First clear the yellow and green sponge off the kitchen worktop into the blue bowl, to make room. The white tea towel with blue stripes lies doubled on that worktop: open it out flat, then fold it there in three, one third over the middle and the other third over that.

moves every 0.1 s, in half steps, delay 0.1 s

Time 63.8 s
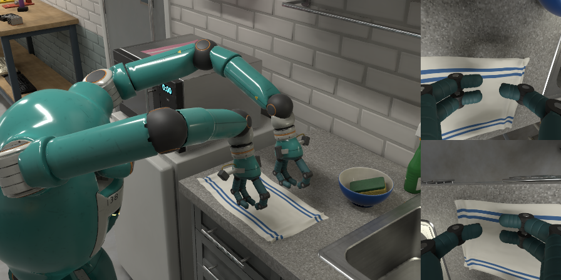C527 R524688517517595475445530578020t500481629i512518631m488518631e475609472 L555690540518595475556469423020t500519630i512482630m488482631e494611606

R443504579518500513500 L447500580518500513500
R443502581518500511500 L447500580516500513500
R445502581516500511500 L445502579516500511500
R445504581516500511500 L445500578518500511500
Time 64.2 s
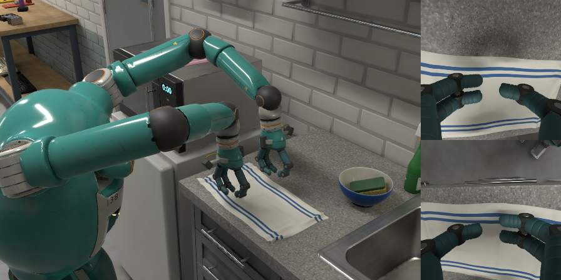C527 R512690534509599487442515580020t500481629i512518631m488518631e476611477 L543690558509599487558484420020t500519630i512482630m488482631e490606616

R445502579516502511500 L447500578518500513500
R445500579514500511500 L447504578514500511500e472484544
R445498578511500508500e496500544 L447506578511500508500
R448496574508500503500 L450506574
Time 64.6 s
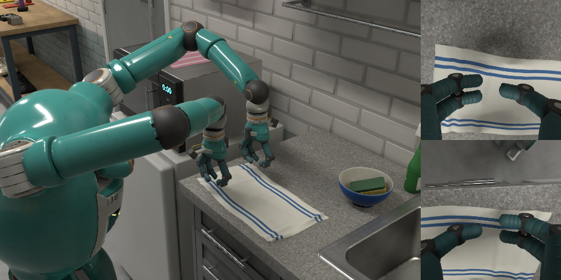C527 R501690549501600497442503582020t500481629i512518631m488518631e476613484 L533690572502600498558497419020t500519630i512482630m488482631e484602626

R456494563 L456504563
R470496543 L470504543502500502500
R484498523500500502500 L484504523
R494500509 L494502509
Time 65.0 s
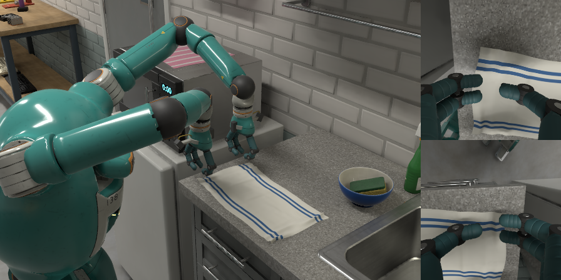C527 R490689564499600501442498581020t500481629i512518631m488518631e474612493 L522691587499600501558501419020t500519630i512482630m488482631e476602637

hold
hold
hold
hold
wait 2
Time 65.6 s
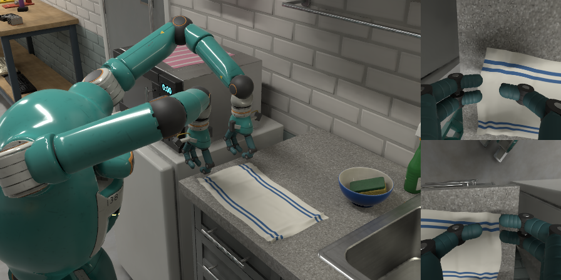C527 R489689566498600501442498581020t500481629i512518631m488518631e474612495 L521691589499600502558502419020t500519630i512482630m488482631e475602638

R502500498
hold
hold
hold
R503510505 L505510505
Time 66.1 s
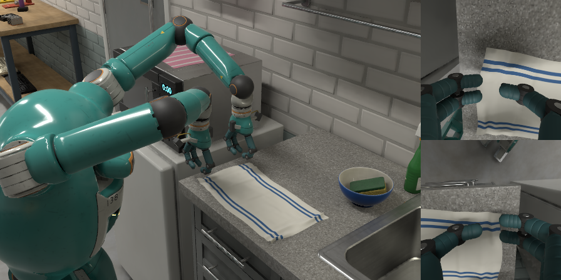C527 R489689566498600501442498581020t500481629i512518631m488518631e474612494 L521692589499600502558502419020t500519630i512482630m488482631e475602638

R508522510 L510522512
R514532515 L513534517
R515536517 L515538517
R510534512 L512534512
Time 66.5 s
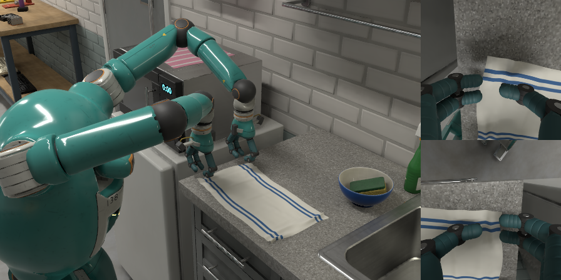C527 R491693567498600501442498582020t500481629i512518631m488518631e474615497 L522696591498600502558502419020t500519630i512482630m488482631e476604638

R505528505 L505528507
R502524502 L502524502
R500522502 L500522500
R500520500 L500518500
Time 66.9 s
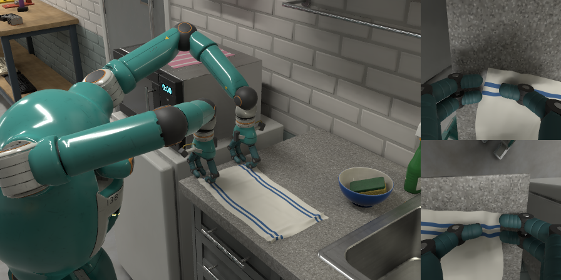C527 R492700569498600501442498581020t500481629i512518631m488518631e474620500 L524702593498600502558502419020t500519630i512482630m488482631e478607638

R500516500 L500516500
R500510500 Lt500501501
R500510500500500500500 Li500500501
Lt500502502
Rt500499502 Lt500502503m500500502
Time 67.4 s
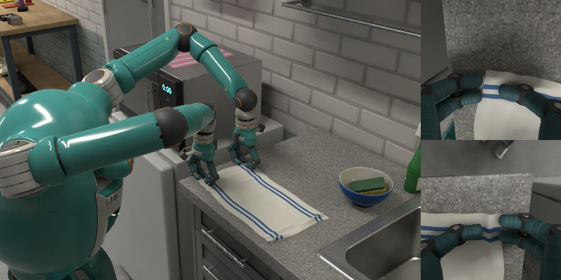C527 R492702569499600502442498581019t500482628i512517630m488517630e474621500 L524704593499600502558502419019t500518628i512482630m488482629e479608637

Rt500504502i500497501m500497501 Lt500498502i500503501m500503501
Ri500496501m500496501 Lt500497502i500504501m500504501
hold
Rt500502501i500496501m500496501 Lt500498502i500504501m500504501
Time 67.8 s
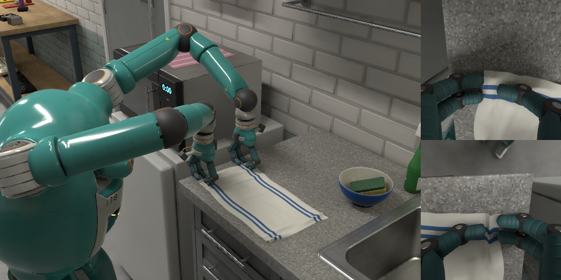C527 R492702569499600502442498582011t500486628i512514629m488514630e474621500 L524704593499600502558502419014t500515628i512484629m488484629e479608637

Rt500502501i500496501m500496501 Lt500499502i500504501
Ri500496501m500496501 Lt500499501m500503501
Rt500502501i500496501m500496501 Lt500499501i500504501m500503501
Rt500502501i500497501m500496501 Lt500498502m500503502
